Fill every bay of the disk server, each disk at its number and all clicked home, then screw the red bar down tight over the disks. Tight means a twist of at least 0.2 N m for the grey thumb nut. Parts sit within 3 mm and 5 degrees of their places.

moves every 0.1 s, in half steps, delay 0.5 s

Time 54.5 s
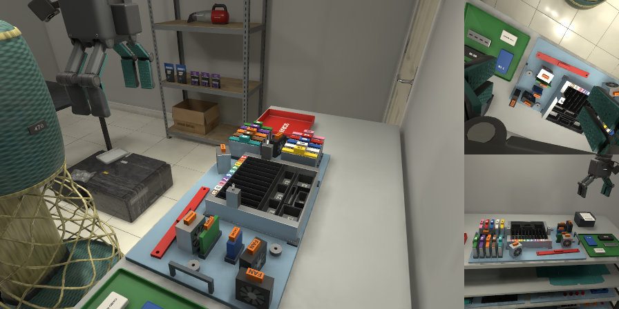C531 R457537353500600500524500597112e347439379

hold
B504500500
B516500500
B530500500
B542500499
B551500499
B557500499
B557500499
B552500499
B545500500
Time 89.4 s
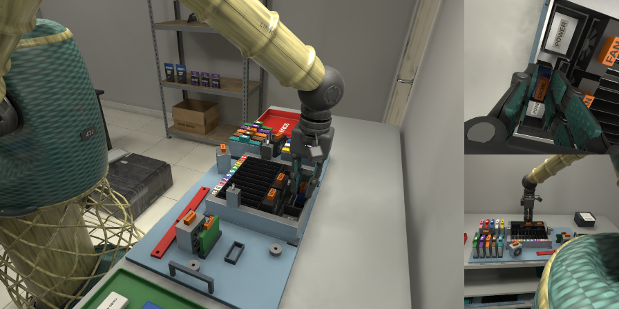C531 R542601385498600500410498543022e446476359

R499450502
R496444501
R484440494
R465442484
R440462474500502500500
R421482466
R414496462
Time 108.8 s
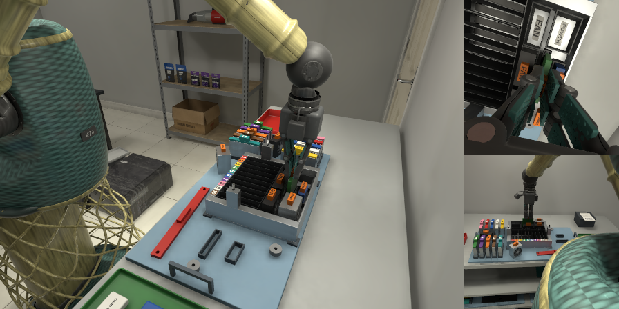C531 R536592389499600501591502458008e438465395

R498508500
R498510500
R500514500
R498516500
R498514500
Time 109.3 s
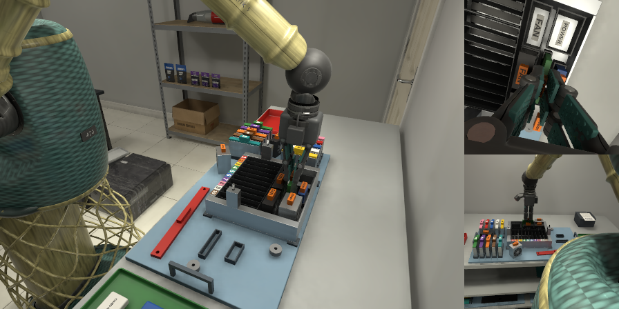C531 R536595389498600501591502458008e439466395

R498514500
R498518500
R498522500
R498522500
R498518500
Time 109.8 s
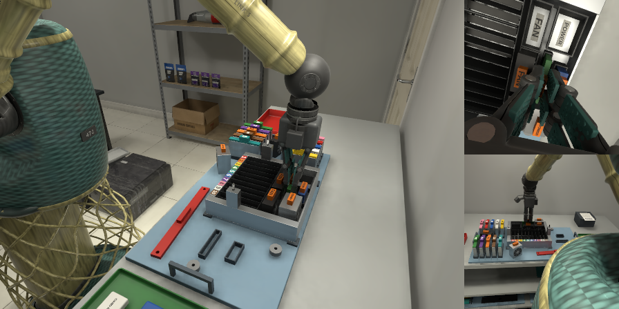C531 R535597389499600501591501458007e440467395

R498518500
hold
hold
R498506500
R498494499
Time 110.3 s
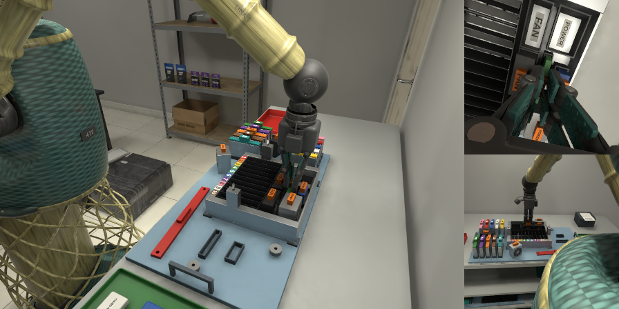C531 R535599389499600501591501458007e441468395

R498492499500500502500
hold
hold
R498494500500500502514
R498496499499500502506
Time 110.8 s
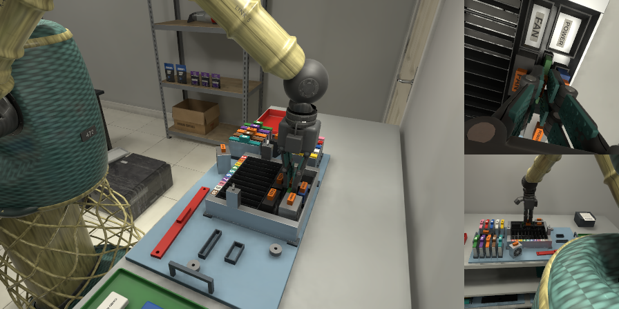C531 R535599389499600500591501458007e441468395

hold
R500502502
hold
hold
hold
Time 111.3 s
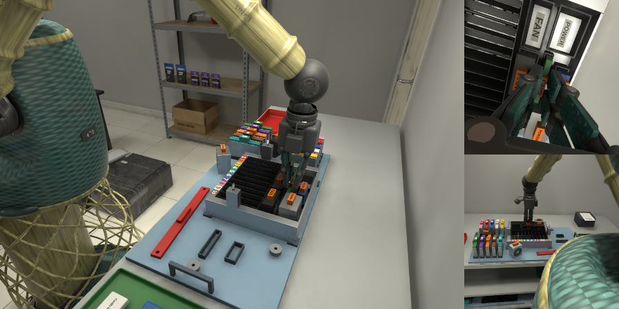C531 R535599389499600501591502458019e441468395

R500500500
hold
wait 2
R500484502e494492491
R499466502500500500516e485484491
R495450503500496500500e475476498
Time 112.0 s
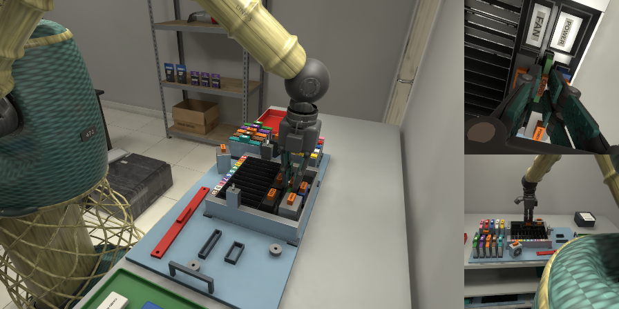C531 R535599389498600500591502458014e441468395

R486446512500492500500
R468456531500486500500
R449474550500480500500
R437488563502478500500e454466514
R435496568502478500500e458468488
R434500566500476500500e460472487
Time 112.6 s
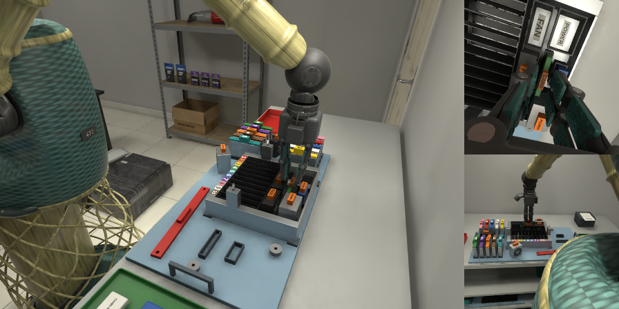C531 R535593389498600500591502459029e438465394

R434500564500476500500e462474503
R430500567500476500500
R426500568500476500500e457474511
R426502566500478502500e466480486
R431504563502478501500e473484484
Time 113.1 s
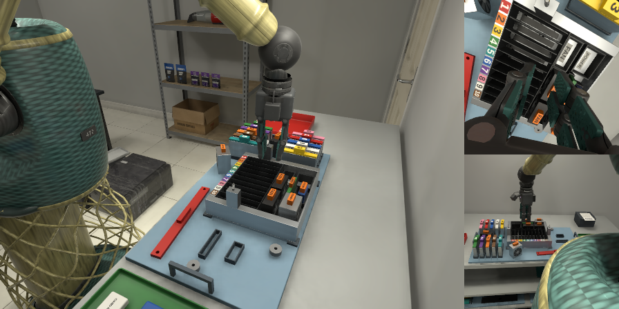C531 R521586403499600500597501476030e426455396

R443518553502478500500e485492500
R457534544500482500500
R478546526500488502500
R492550508502492501500
R498540500
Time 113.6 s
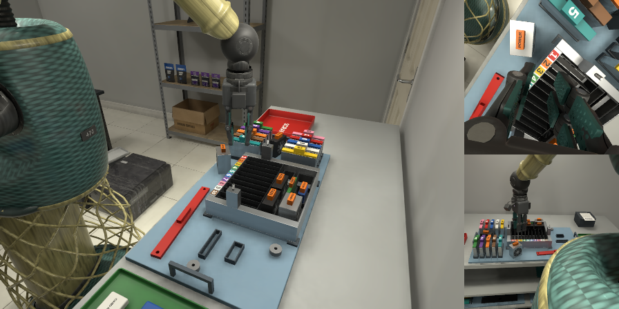C531 R502586421500600499600500498030e415449398

R498528500
R498514500
R500504500
R502502500500500500470
hold
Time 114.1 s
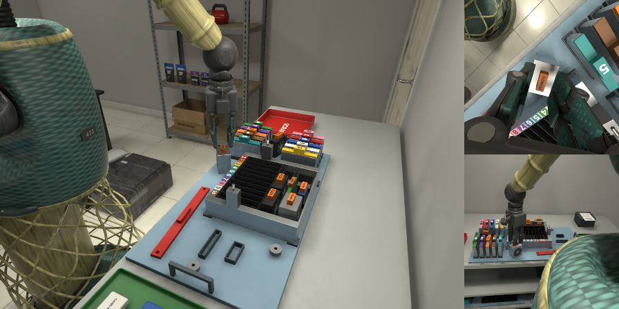C531 R492596430500600500599500513030e417450400

hold
hold
hold
hold
hold
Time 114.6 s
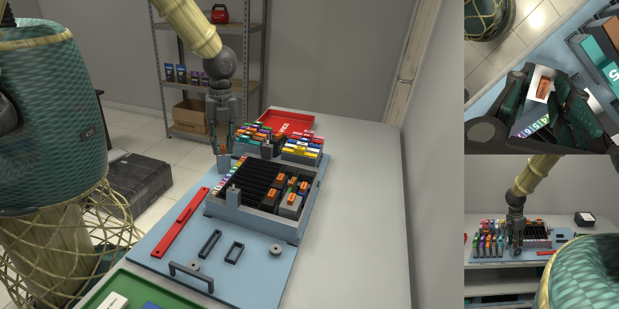C531 R492599430500600500599500514026e419451401

hold
R500486500
R500466500
R500444500e469480483
R499434502500498500500e464478480
R500440502500484500500e471480474
R500452500500472500500e481486464
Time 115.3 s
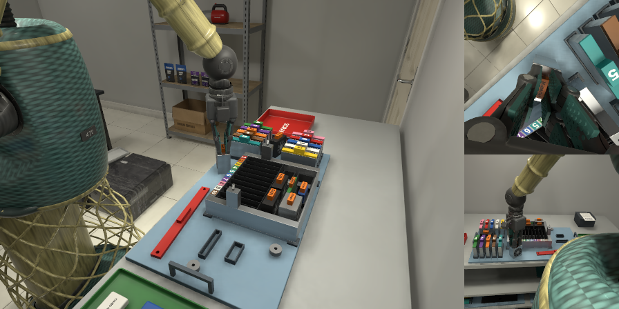C531 R492599430500600500599500514012e419451401

R502458500500466500500e487492458
R502458500500464500500e491494455
R501458498500462500500
R505460495500462500500
R515464492500464500500
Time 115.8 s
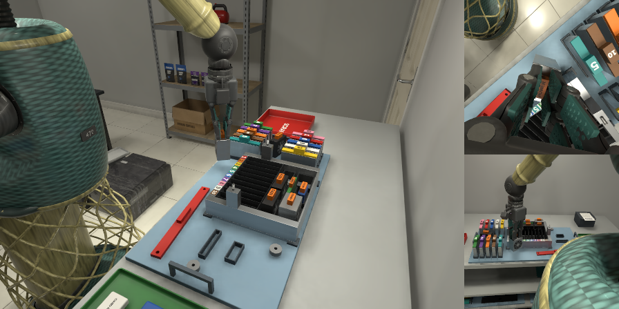C531 R492586431500600500598500519012e411446397

R522466490500464500500
R528476489500462500500
R532486488500464500500
R535494485500464500500e534524454
R537498484500464500500
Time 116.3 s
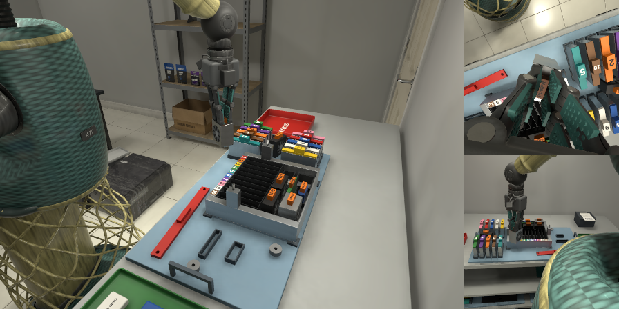C531 R493574430500600500584500554012e409445382

R535500483500464500500
R534498481500462500500
R534498481500462500500
R534498481500464500500
R535498483500464500500
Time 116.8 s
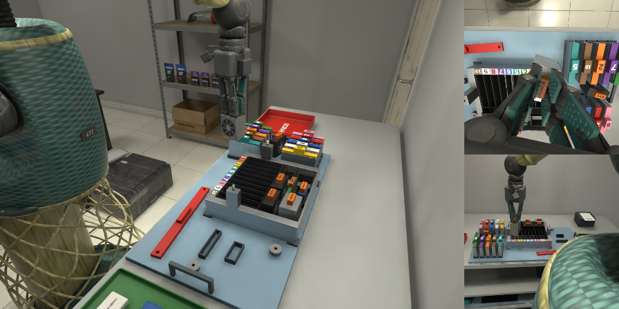C531 R501569426500600500563500578012e414448373

R535498485500464500500e530530462
R535498485500464500500
R537500483502464500500
R537500483501462498500
R535500483500464498500
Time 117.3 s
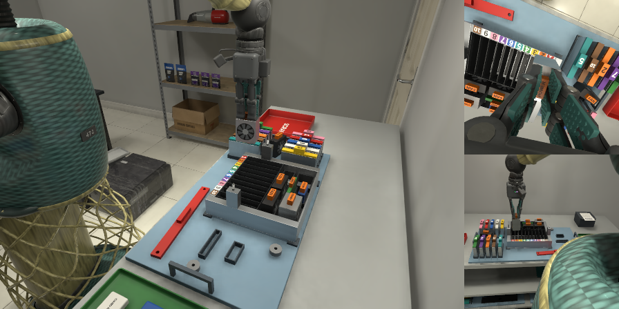C531 R511570421499600500532500595012e423455362

R533500483500464500500
R535498483500464500500
R532498482500464500500e524532473
R533496483500462500500e524534473
R535498483500464498500e523532478
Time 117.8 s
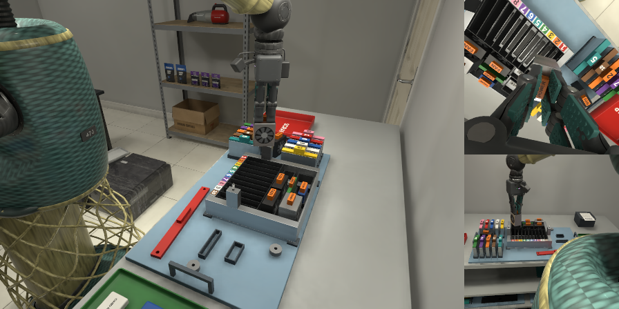C531 R521570416500600500497500600012e430464353

R535500485500464500500e522530482
R535498483500464500500e521530486
R535498483500464500500e521530486
R535500483500464498500
R535502483500464498500
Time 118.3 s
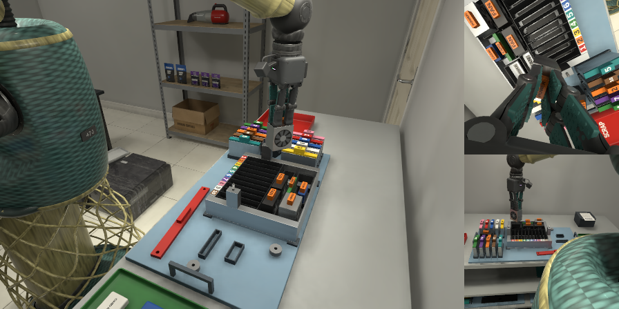C531 R530570411499600500462500593012e437472346

R532510486500464500500
R528518487500462500500
R520528491500462500500
R511534495502466500500e518534481
R503542497500478500500e514530482
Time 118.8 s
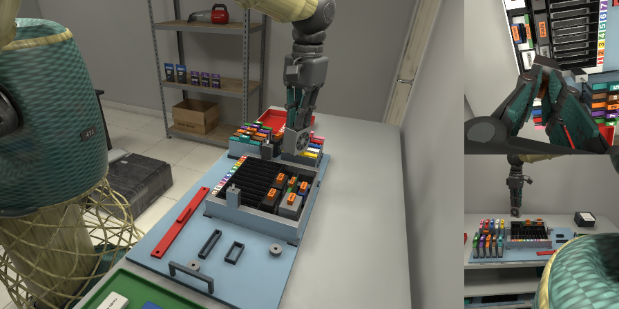C531 R541570406500600499430500571012e445482342

R499548496e510522491
R498542499500498500500
R499530502
R499514502
hold
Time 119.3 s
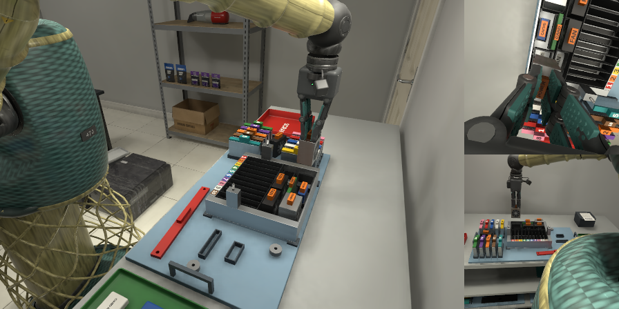C531 R547577403499600500410499544012e450491339

hold
hold
hold
R499500502
R499506502
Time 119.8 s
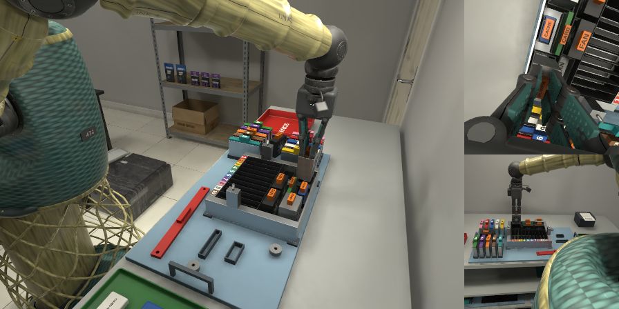C531 R547586403499600500410499543012e452494338

R499508502
R500508502
R500508502
R500508502
R500508500
R498508500
R499508502
